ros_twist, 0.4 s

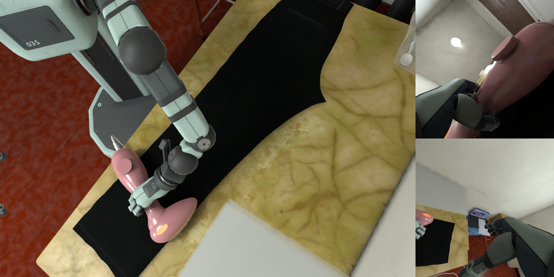R 562 22 381, 0 0 -100, 100 0 0, 81, tips 13 -10 103, 18 89 104, 3 90 105, -11 90 102. L 569 165 32, 14 -30 -94, -37 87 -33, 42, tips 13 -11 104, 17 -66 106, 3 -64 105, -10 -65 102. Camera 741 420 856, -35 -6 -93, 18 98 -13

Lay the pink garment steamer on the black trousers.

right_twist: {linear: {x: 0.000, y: 0.000, z: 0.000}, angular: {x: 0.00, y: 0.00, z: 0.00}}
right_gripper: {position: 0.081}
right_thumb: {thumb_x: 0.000, thumb_y: 0.000, thumb_z: 0.000}
right_index: {index_x: 0.000, index_y: 0.000, index_z: 0.000}
right_middle: {middle_x: 0.000, middle_y: 0.000, middle_z: 0.000}
right_ring: {ring_x: 0.000, ring_y: 0.000, ring_z: 0.000}
left_twist: {linear: {x: 0.000, y: 0.000, z: 0.000}, angular: {x: 0.00, y: 0.00, z: 0.00}}
left_gripper: {position: 0.036}
left_thumb: {thumb_x: 0.000, thumb_y: 0.000, thumb_z: 0.000}
left_index: {index_x: 0.000, index_y: 0.018, index_z: 0.000}
left_middle: {middle_x: 0.000, middle_y: 0.016, middle_z: 0.000}
left_ring: {ring_x: 0.000, ring_y: 0.015, ring_z: 0.000}
